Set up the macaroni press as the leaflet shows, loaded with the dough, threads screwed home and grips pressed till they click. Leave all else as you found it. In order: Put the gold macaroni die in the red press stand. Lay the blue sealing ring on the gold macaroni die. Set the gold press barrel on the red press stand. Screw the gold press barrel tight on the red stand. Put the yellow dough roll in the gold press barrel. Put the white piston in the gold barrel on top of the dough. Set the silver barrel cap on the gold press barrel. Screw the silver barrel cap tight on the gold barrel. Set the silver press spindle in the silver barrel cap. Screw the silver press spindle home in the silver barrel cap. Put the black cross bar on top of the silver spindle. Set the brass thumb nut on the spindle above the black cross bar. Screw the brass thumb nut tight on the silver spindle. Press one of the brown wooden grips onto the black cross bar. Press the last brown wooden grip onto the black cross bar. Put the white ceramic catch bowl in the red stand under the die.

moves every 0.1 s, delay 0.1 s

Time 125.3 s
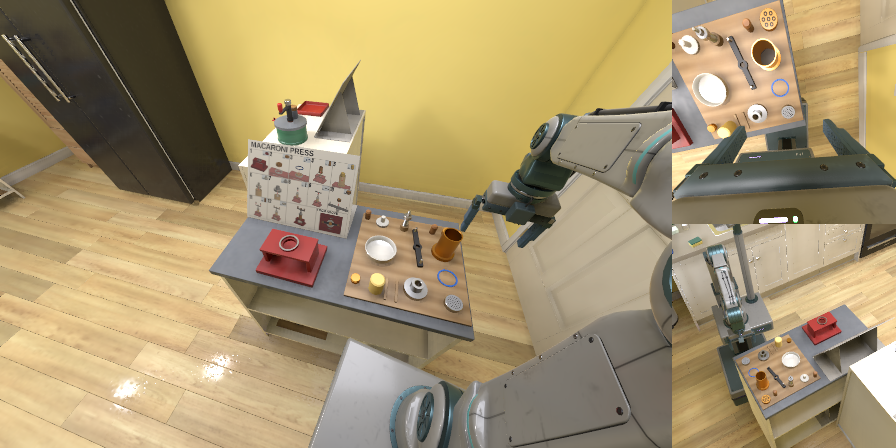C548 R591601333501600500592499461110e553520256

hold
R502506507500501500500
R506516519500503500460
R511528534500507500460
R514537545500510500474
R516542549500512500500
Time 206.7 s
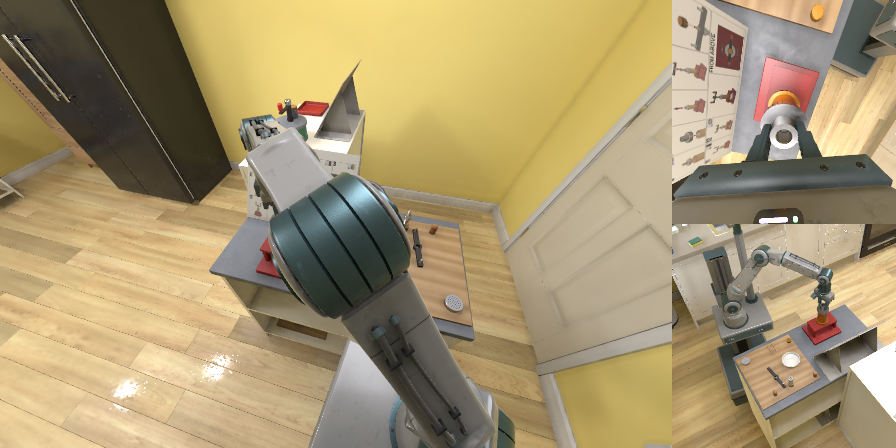C548 R462612356500600500502500400034e501538279

hold
hold
R500499500500500500500
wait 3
R501500500500500500514
R501500500500500500512
hold
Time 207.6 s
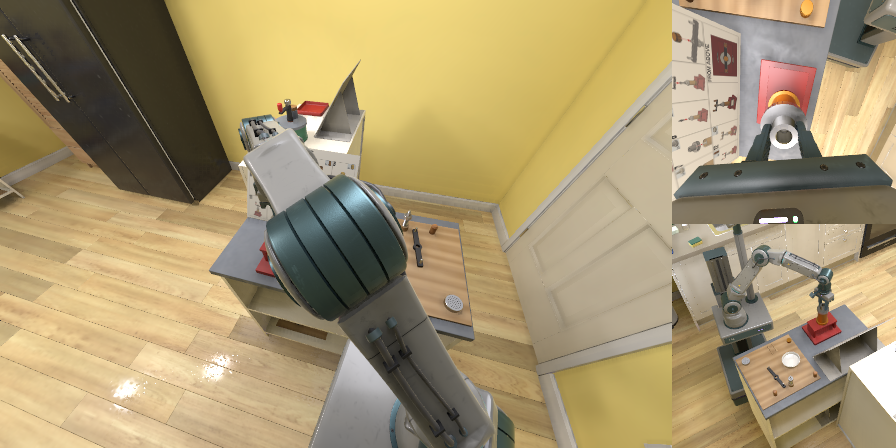C548 R462612356500600500496500400046e500538279

hold
R500500500500498500500
R500500500500481500500
R500501500500459500500
R500501500500446500500
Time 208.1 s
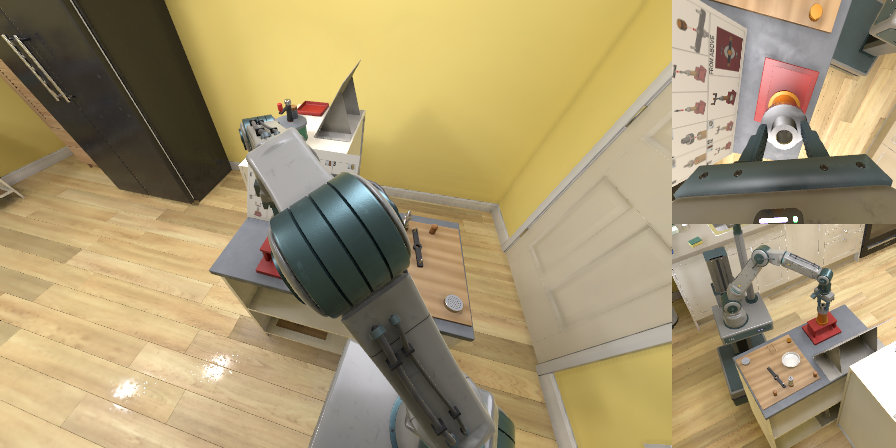C548 R463612356500600500515500401046e501538279

R501500500500443500500
R501500499500443500500
R501499499500444500500
R500499500500444500500
R500500500500443500500e506500506
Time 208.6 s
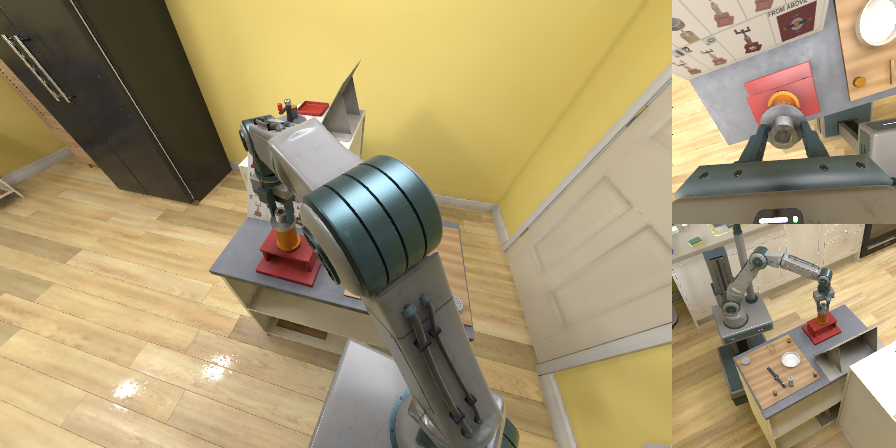C548 R464612357501600500592500461046e507536283

R500500500500443500500
R500500499500443500500
R500500500500443500500
R500500500500443500500
R500500500500443500500
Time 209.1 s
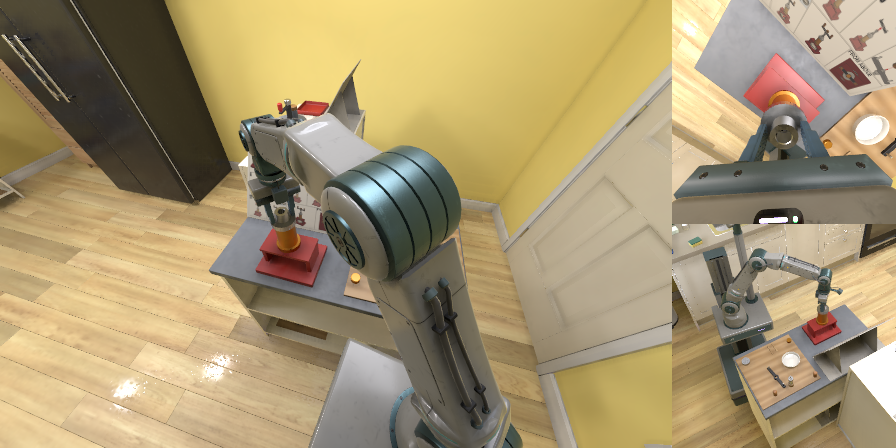C548 R463612358500600501580499560046e511536286

R501500500500444500500
R501500500500444500500
R500500500500443500500e505499505
R500500500500443500500
R500500500500443500500
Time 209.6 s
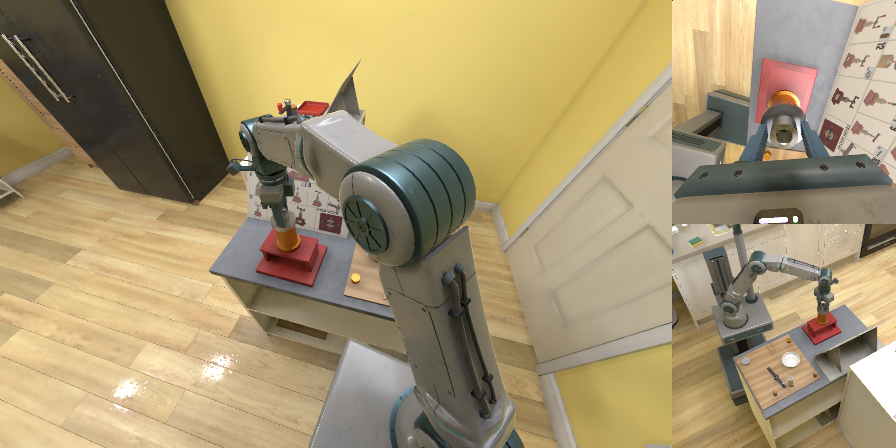C548 R462612359500600500489500599046e515536289

R501500500500443500500
R500500500500443500500
R500500500500444500500
R500499500500445500500
R501499500500460500500
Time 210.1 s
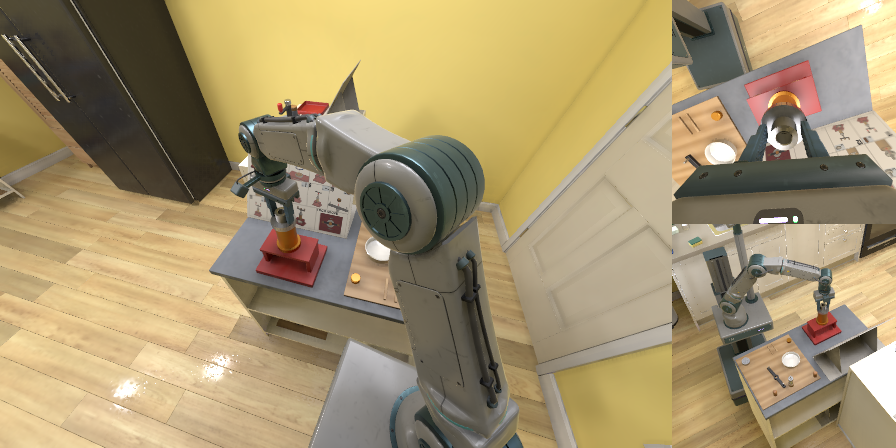C548 R461612358500600500409500542046e520536293

R500500500500479500460
R500501500500492500460
R500500500500499501465
R500500500500519500500e495499495
R500500500500542500500
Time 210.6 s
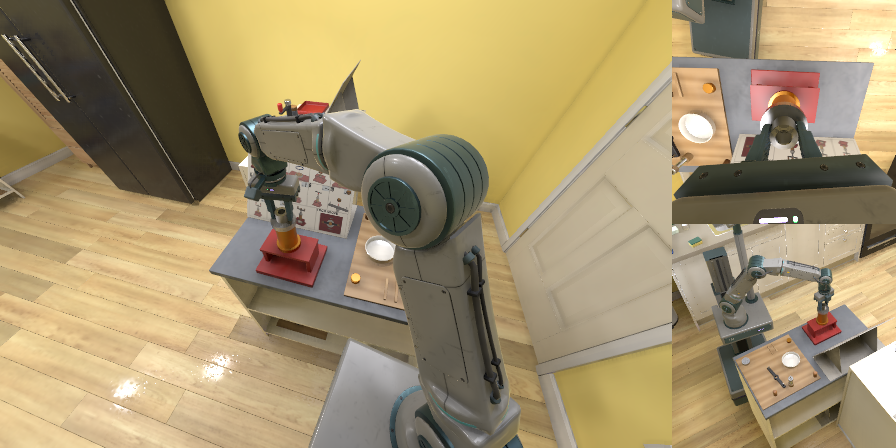C548 R461612358500600500401500517035e521536295

R500501500500554500500
R500501500500557500500
R500501500500557500500
R500501500500557500500
R500501500500558500500
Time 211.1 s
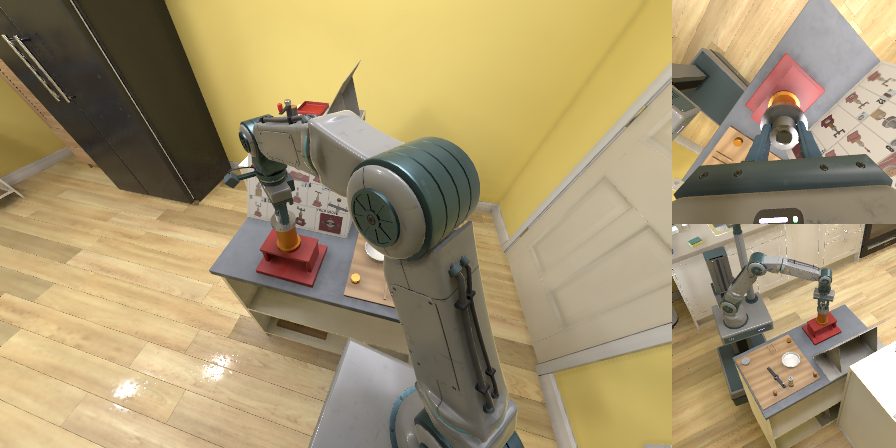C548 R462612359499600500459500591035e517536291

R501501500500558500500e490500491
R500501500500557500500
R500501500500557500500
R500501500500558500500
R500501500500558499500
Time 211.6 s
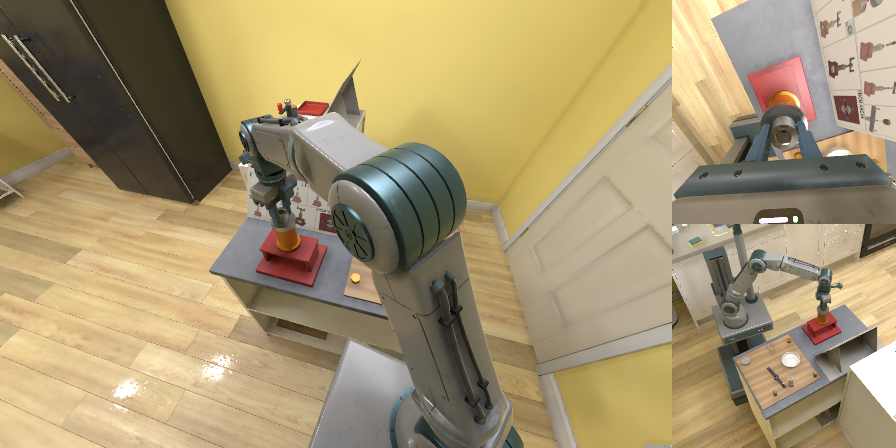C548 R463612359500600501559500581035e513536288

R500501500500557499500
R500501500500557500500
R500501500500557500500
R500501500500558500500e488502492
R500501500500558500500
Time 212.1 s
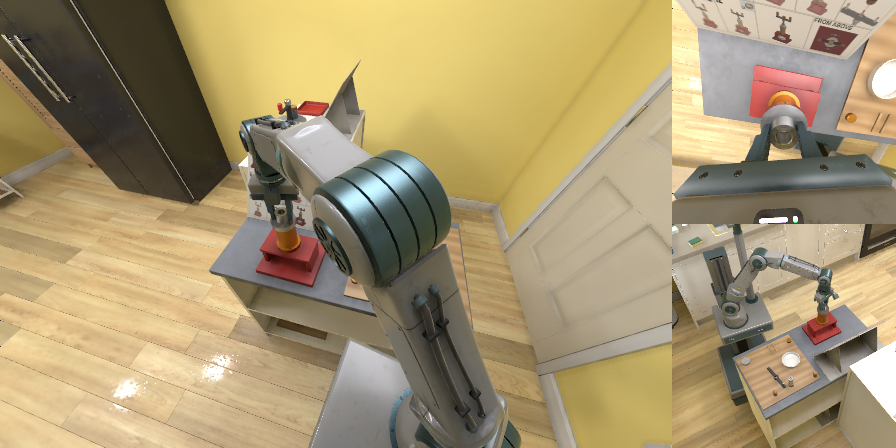C548 R464612357500600500599500490035e509536285

R500501500500557500500
R500500500500557500500
R500500500500558500500
R500500500500558500500
R500500500500557500500e486506494
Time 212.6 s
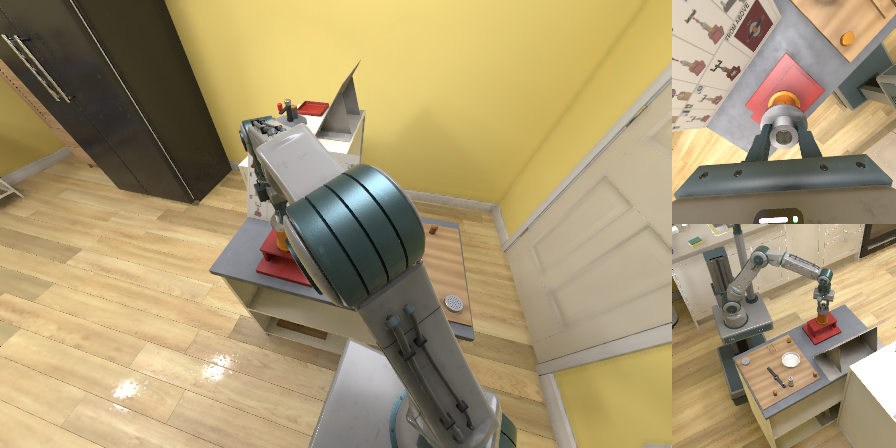C548 R463612356501600500540500409035e503537281

R500500500500557500500
R500500500500556500500
R500500500500539500500
hold
R500500500500503500500
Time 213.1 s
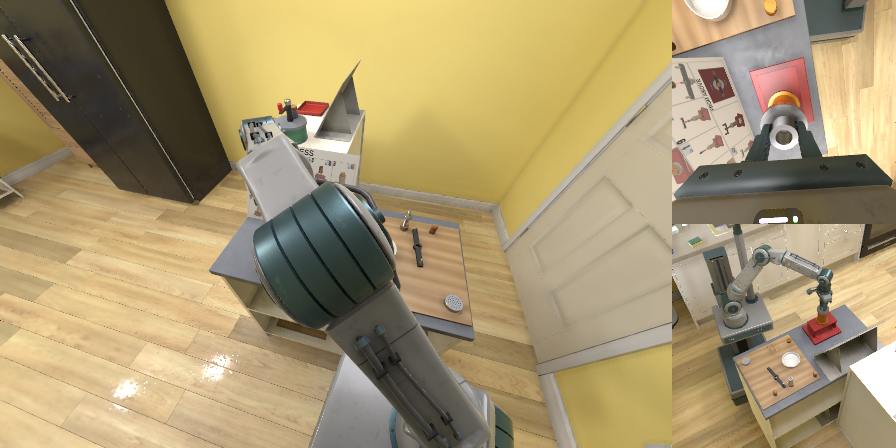C548 R462612356500600499457500410035e498540278

hold
hold
R500500500500500500514
R500500500500500500511
hold
hold
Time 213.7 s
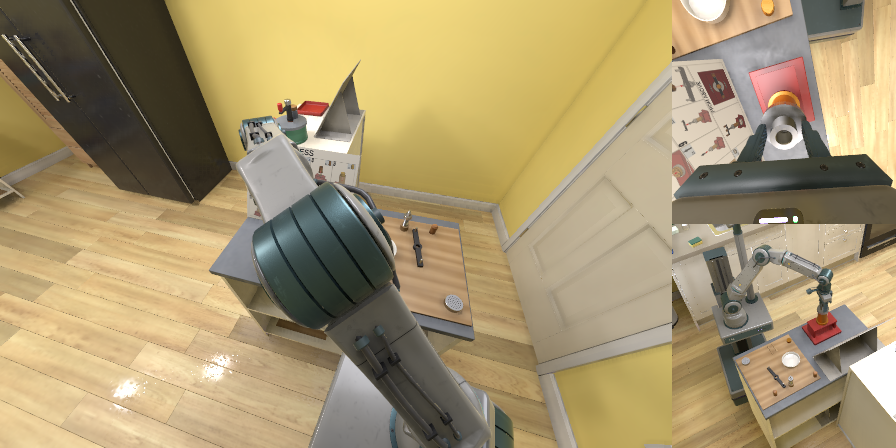C548 R462612356500600500456500410049e498540278

R500500500500498500500
R500500500500481500500
R500500500500460500500
R501499500500447500500
R501500500500443500500
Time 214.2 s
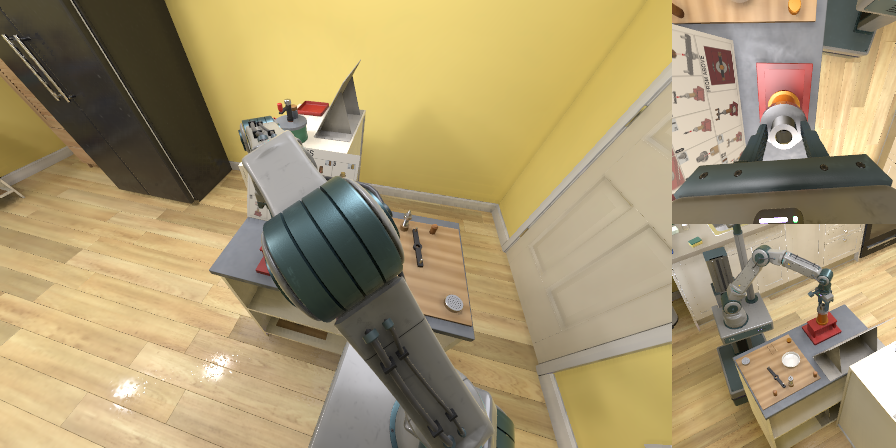C548 R462612356500600500493500400046e499539279

R500500500500443500500
R500500500499443500500e508497505
R500499500499443500500
R501500500500444500500
R501500500500444500500
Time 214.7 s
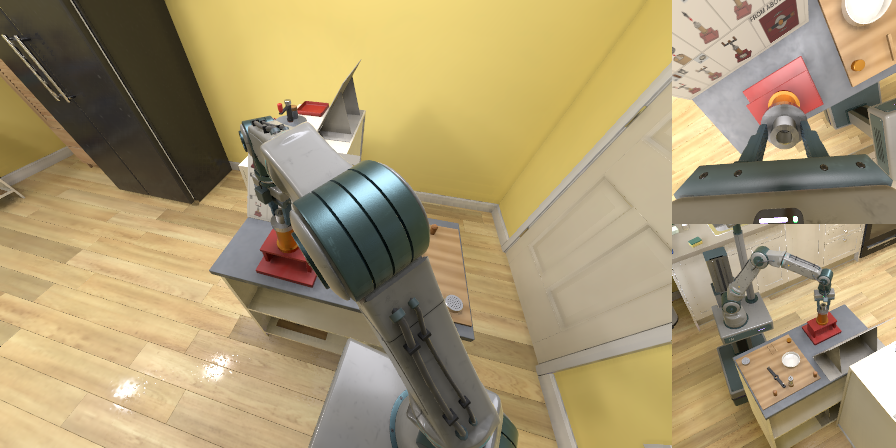C548 R463613357501600500582499443046e505537282

R500500500500443500500
R500500500500443500500
R500500500500443500500
R501499500500443500500e507500505
R500499500500443500500
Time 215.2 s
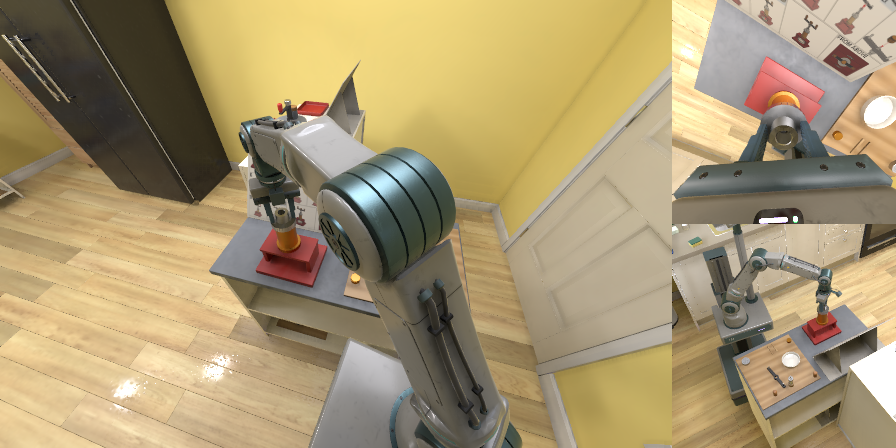C548 R463613358501600501591499542046e510536286

R500500499500443500500
R500499500500444500500
R500500500499444500500
R500500500500443500500
R500500500500443500500
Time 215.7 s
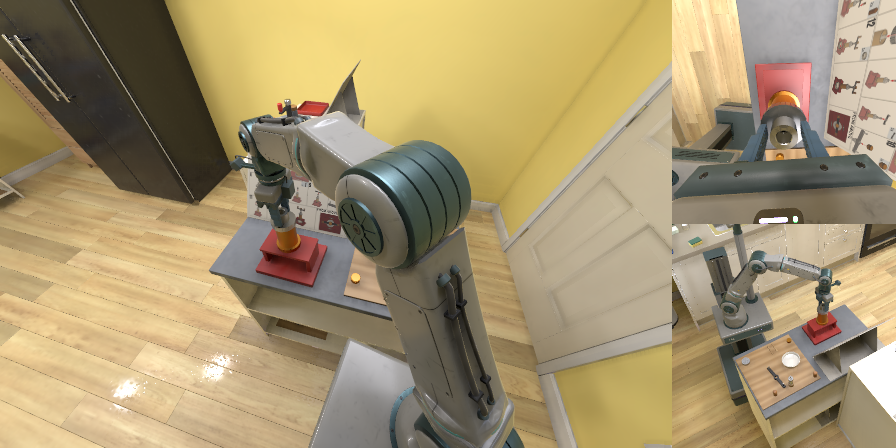C548 R462612359500600500511500599046e515536289

R500500500500443500500e506500504
R500501500500443500500
R500500499500445500500
R501500499500460500500
R501500500500479500460
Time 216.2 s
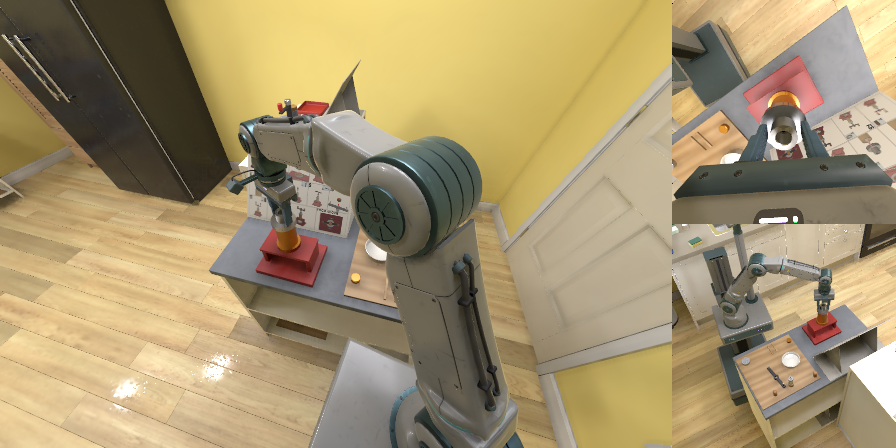C548 R461612358500600500422500562046e518536292

R500500499500492500460
R501500499500500500490
R501500499500519500490
R501500499500541500490
R501500499500554500500
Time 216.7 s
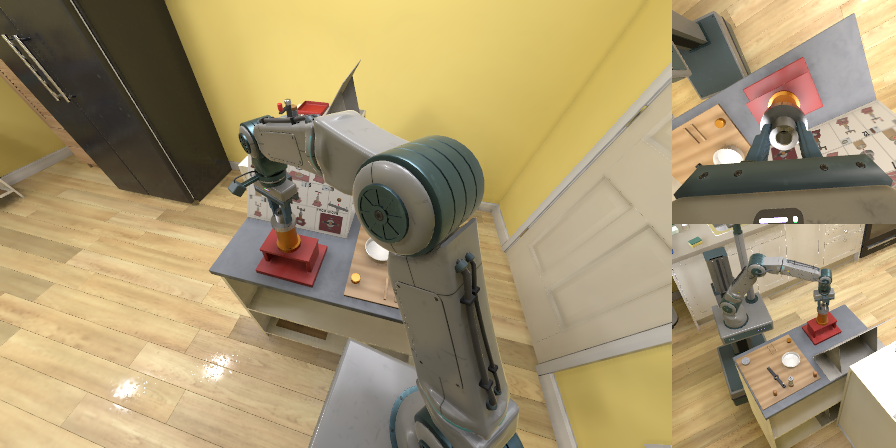C548 R461613358500600500426499567035e519536292

R501500499500558500500
R501500499500559500500
R501499500500559500500e489499491
R501499500500559500500
R500499500500559500500
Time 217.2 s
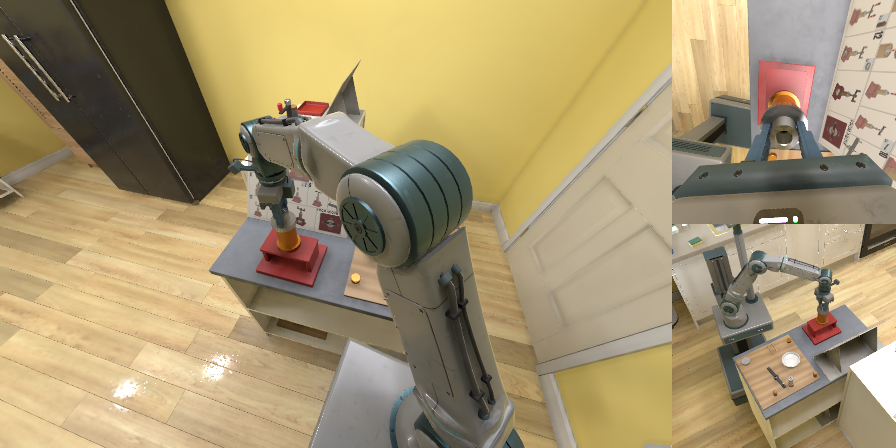C548 R463613359500600501520499598035e515536289

R500499500500558500500
R500500500500557500500
R500500500500557500500
R500500500500558500500
R501500500500558500500
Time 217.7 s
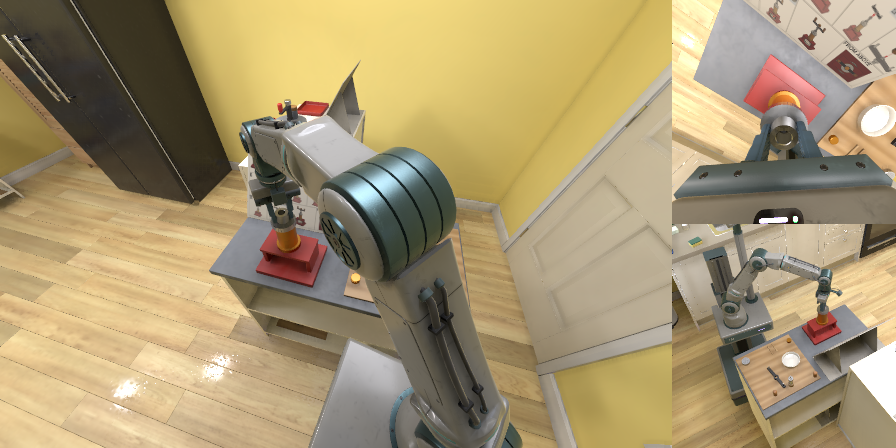C548 R464613358500600500595499531035e510536286

R501500500500557500500e489502492
R501500499500557500500
R501500499500558500500
R501500499500558500500
R501500499500557500500
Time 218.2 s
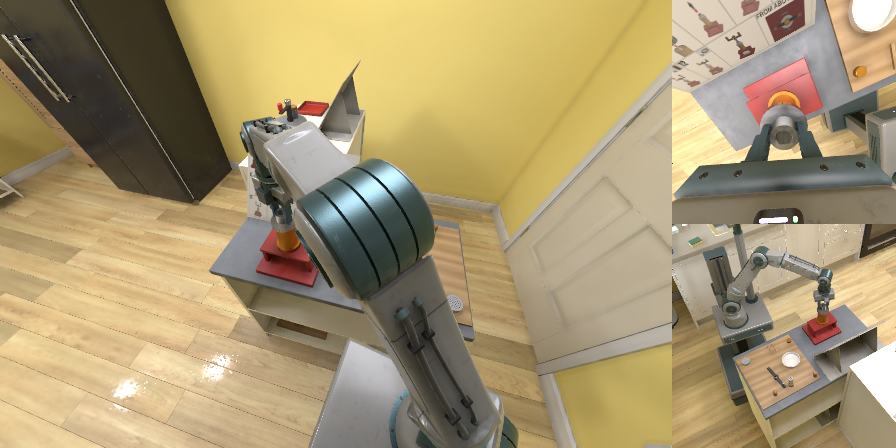C548 R463613357500600500574499433035e505537282

R501499499500557500500
R501499499500558500500e487505493
R501499499500558500500
R501499499500557500500
R501499500500557500500
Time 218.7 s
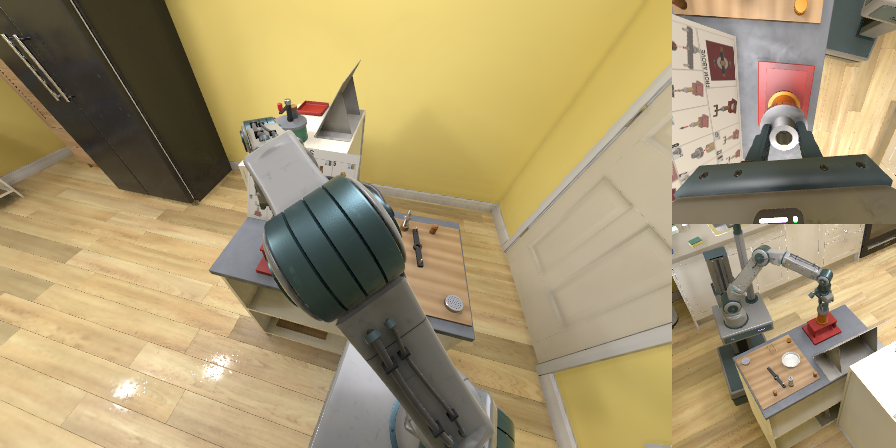C548 R462613356500600499479499402035e500539279

R501499500500556500500
R501499500500539500500
R500499500500517500500
hold
hold
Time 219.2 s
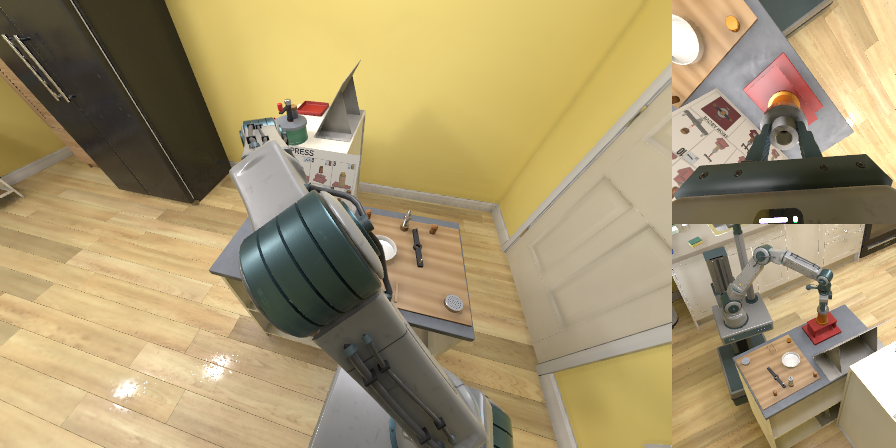C548 R461613357500600500423499436035e495541277

R500499500500499500514
R501499500500499500511
R501500499499498500500
R500500499499482500500
R500500500500460500500
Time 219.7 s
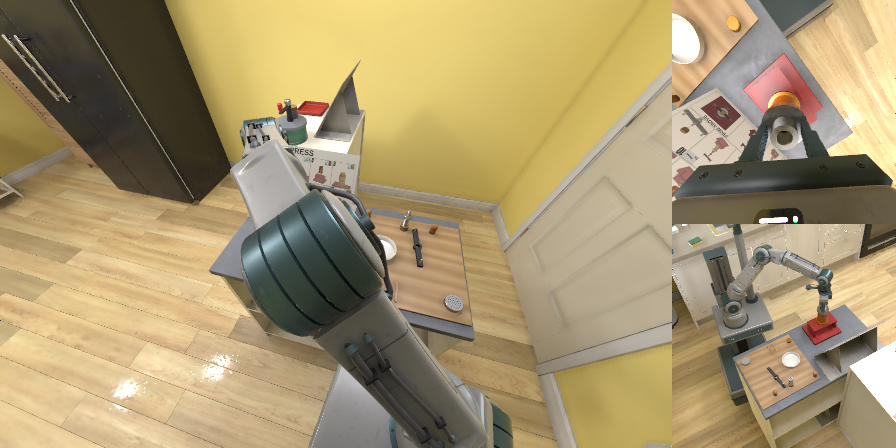C548 R462613356500600499426499433046e495541277

R500500500500446500500e509495504
R501500500500443500500
R500500500500443500500
R501500500500443500500
R500500499500443500500
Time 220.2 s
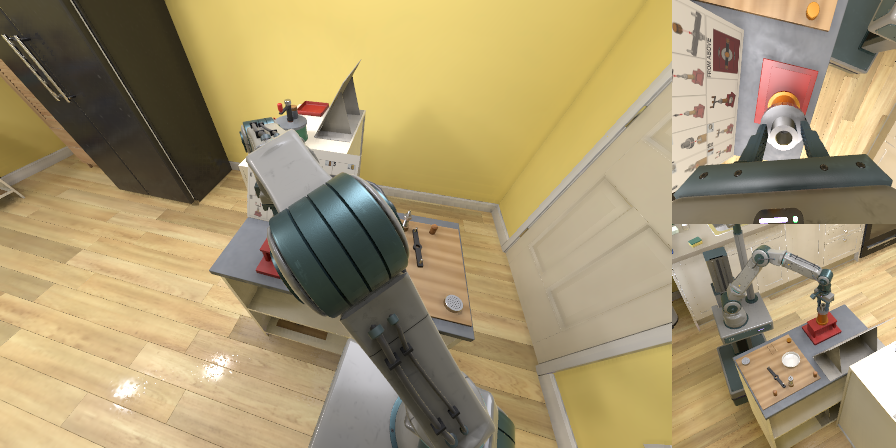C548 R463613356501600499513499401046e500539280

R500499499500444500500
R500500500500444500500
R501500500500443500500e508498505
R501500500499443500500
R500500499499443500500
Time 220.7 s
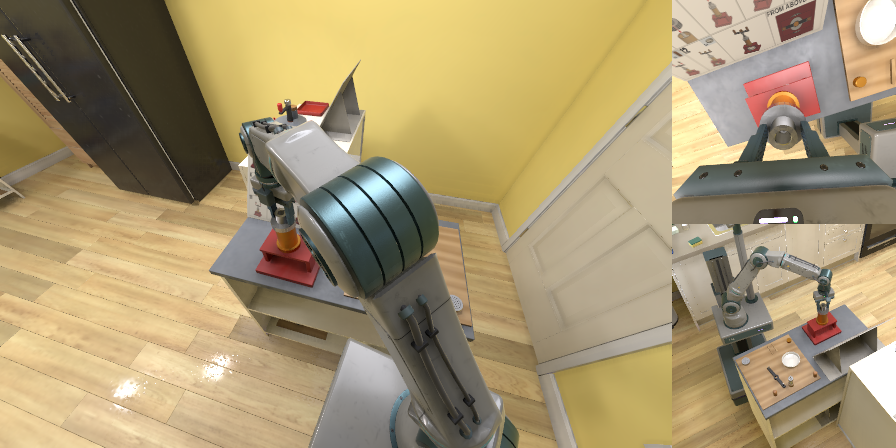C548 R464613357501600500592499461046e506536283

R500500500500443500500
R500500500500443500500
R500499500500443500500
R500499500500443500500
R500500500500444500500e507500505
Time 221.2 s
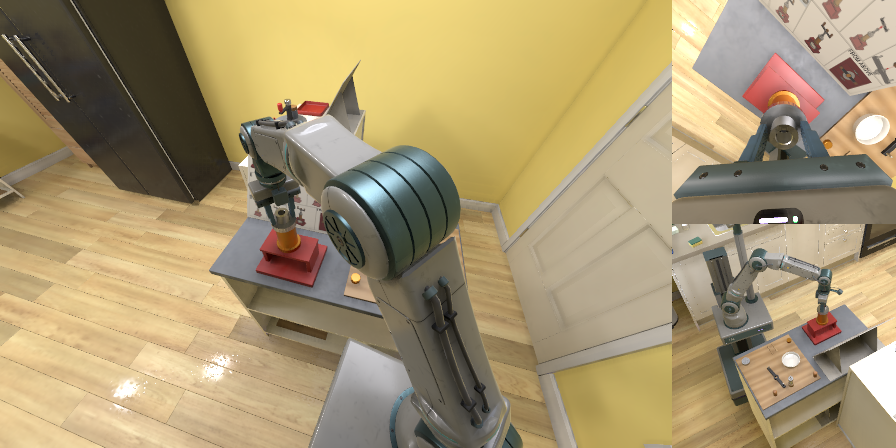C548 R464613358501600501580499560046e511536286

R500500500499444500500
R500500500499443500500
R501499500500443500500
R501499500500443500500
R500500500500443500500e506500505
